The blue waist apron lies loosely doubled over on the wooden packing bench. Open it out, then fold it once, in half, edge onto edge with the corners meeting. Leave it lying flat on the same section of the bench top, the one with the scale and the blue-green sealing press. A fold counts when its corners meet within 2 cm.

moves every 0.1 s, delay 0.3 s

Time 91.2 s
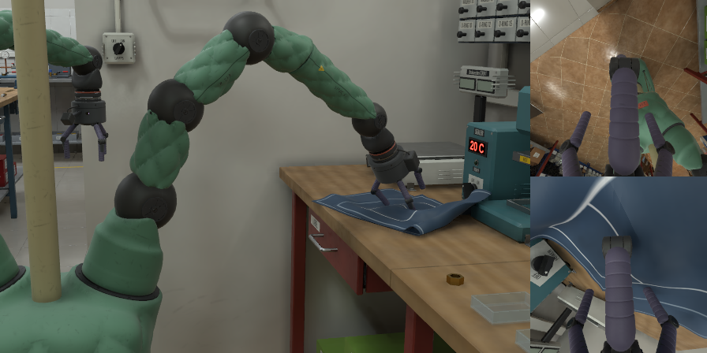C512 R585594620545585529429553454101e492499563 L390574655500600500598500519102e350496578

R481502506501510500500
R481502507500510500500
R481502507500511501500
R481501507500511501500
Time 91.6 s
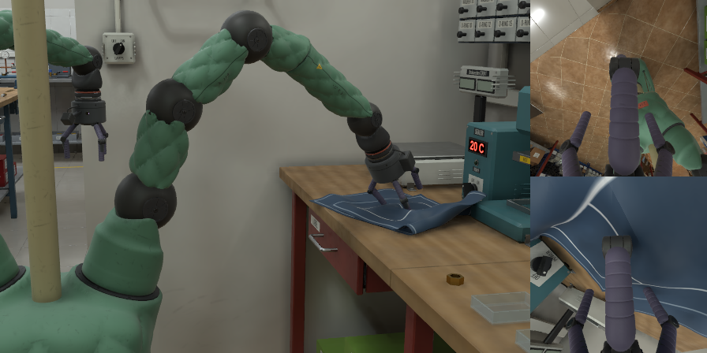C512 R582594621547585526426553459101e490498563 L390574655500600500598500519102e350496578

R482501508501511501500
R482501513501510500500
R483501520501510500500
R483501526500510500500
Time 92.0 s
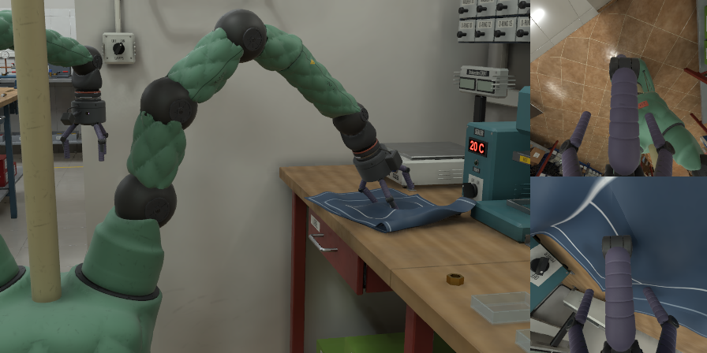C512 R577594623549585520422553467100e488498563 L390574655500600500598500519102e351496578

R483501529500510500500
R483501530501510500500
R484501528501509500500
R488501521501507500500
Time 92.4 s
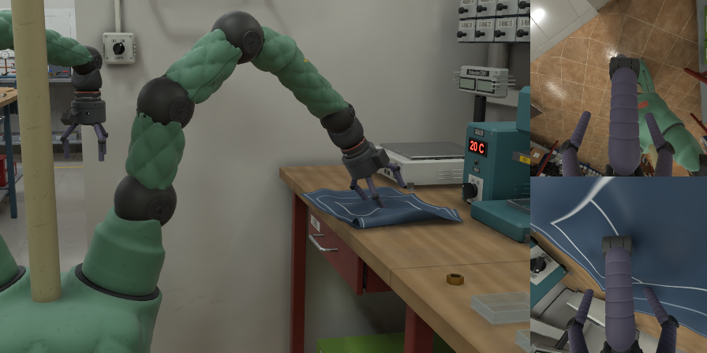C512 R571594630551585515419553476101e487500566 L390574655500600500598500519102e351496578

hold
hold
hold
hold
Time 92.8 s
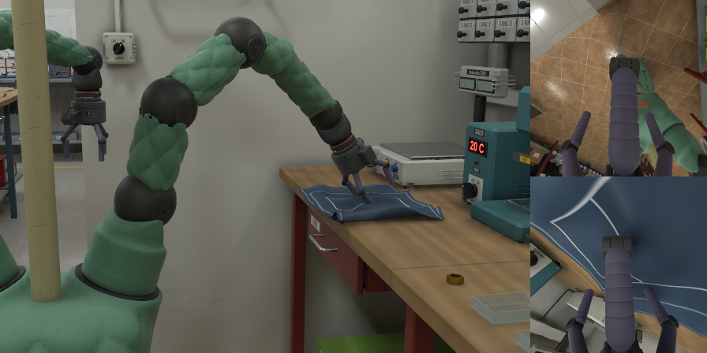C512 R567594638552585510417553483101e488502570 L390574655500600500598500519102e351496578

R498480501
R498460504501500500486
R497441512
R495435521501500500470
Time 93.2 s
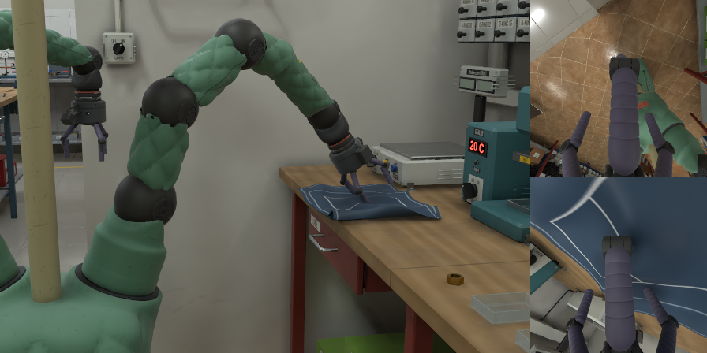C512 R567594638552585509417553484101e488502571 L390574655500600500598500519102e351496578

R493440530
R492446535
R494461527
hold
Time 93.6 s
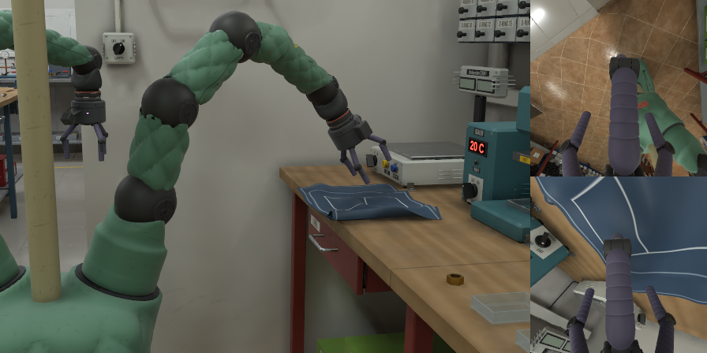C512 R566575644552585510417553484085e485498569 L390574655500600500598500519102e350496578

hold
R499496500
hold
hold
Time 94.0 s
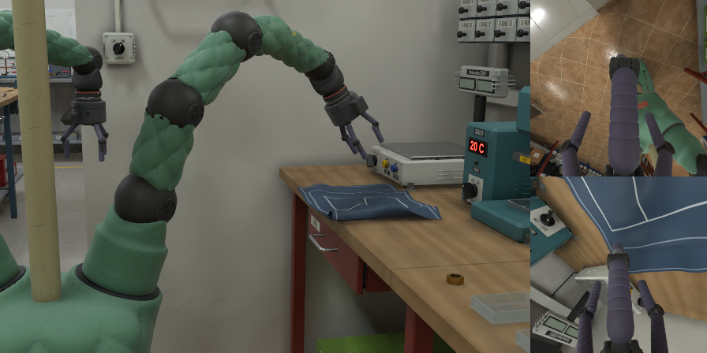C512 R564566651552585510417553484072e486498572 L390574655500600500598500519102e350496578

hold
R501520495
R503541492
R503561490
R503562492
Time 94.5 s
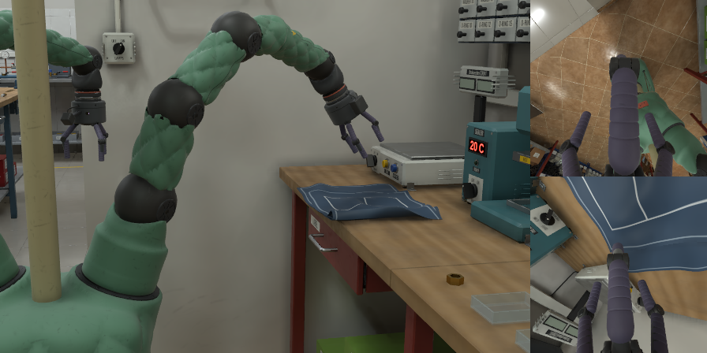C512 R564567651552585510417553484072e486498572 L390574655500600500598500519102e350496578

R500546494
R499524497
R499507498
hold
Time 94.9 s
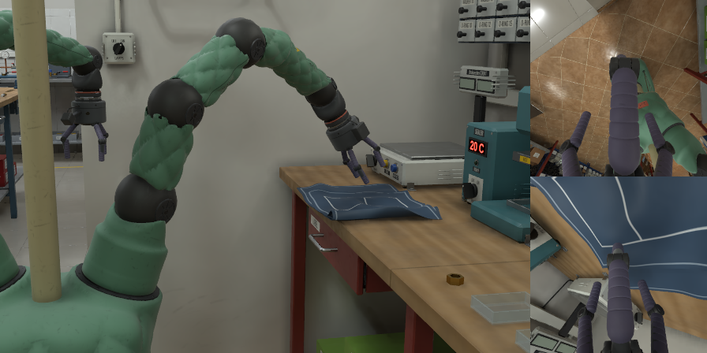C512 R566586649552585510417553484072e488503575 L390574655500600500598500519102e350496578

hold
R500507499
R499514499500500500486
R497514499
R495508499500500500472
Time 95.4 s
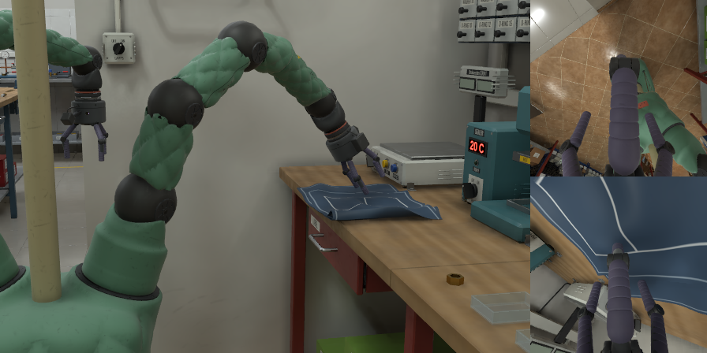C512 R566588649552585510417553484072e489503575 L390574655500600500598500519102e350496578

R494501498
R493501498500500500460
R494501497500500500470
R494501498500500500474
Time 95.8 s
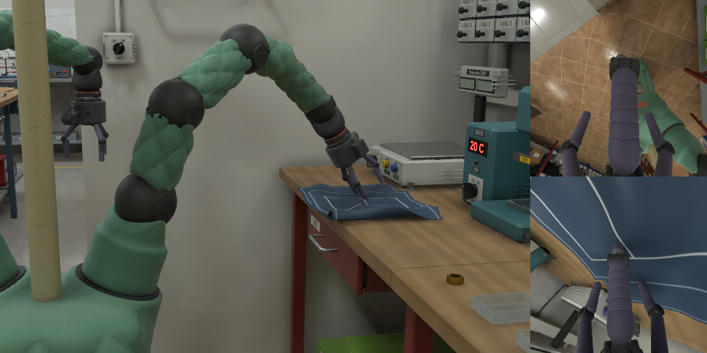C512 R565592649552585510417553484066e489504576 L390574655500600500598500519102e350496578

R494501498
R494502498500500500490
R495503498500500500492
R496503498500500500493
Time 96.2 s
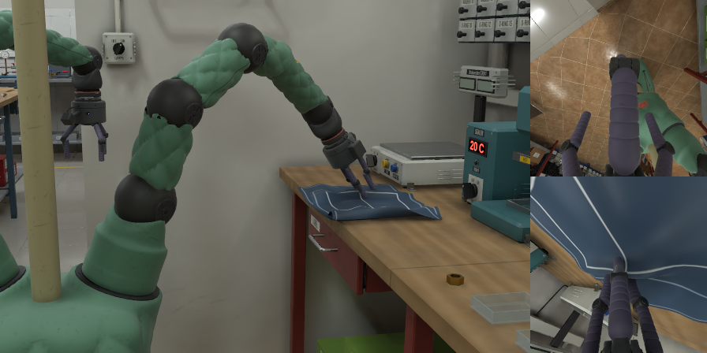C512 R563593648552585510417553484016e488504575 L390574655500600500598500519102e350496578

R497502498
R498500498
R499489493
R500476487
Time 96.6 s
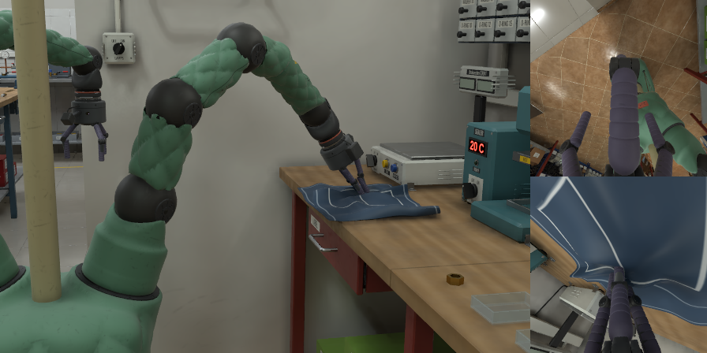C512 R562594648552585511417553484007e488504575 L390574655500600500598500519102e350496578

R502465481
R503460480500500500500 L499498498
R502470485
R501482492
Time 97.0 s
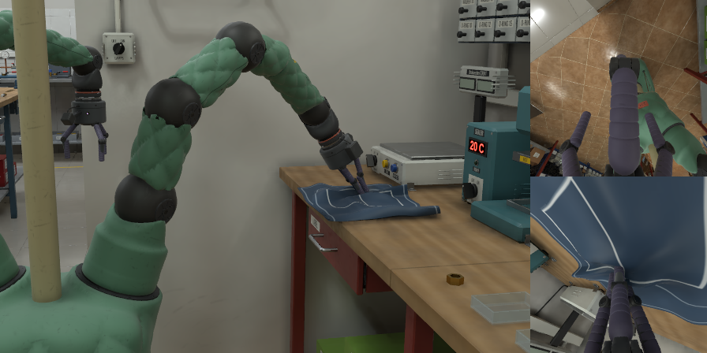C512 R562590646552585510417553484007e486501572 L390575655500600500598500519102e350496578

hold
hold
hold
hold
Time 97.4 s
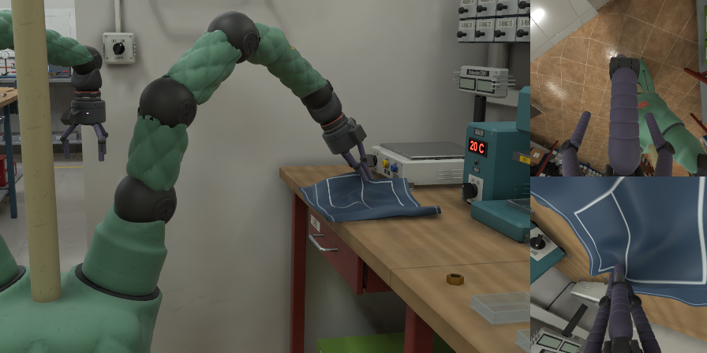C512 R563582642552585510417553484007e484499568 L390574655500600500598500519102e350496578

R502487481
R505477463
R508467447
R508465442
R509468440
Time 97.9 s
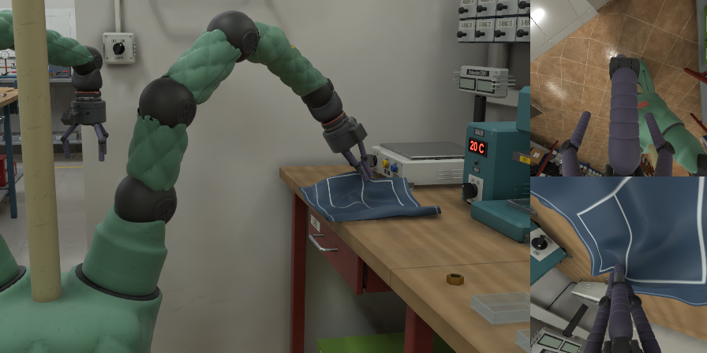C512 R564579638552585510417553484007e483497565 L390575655500600500598500519102e350496578

R510472439
R511477437
R511480436
R511485435
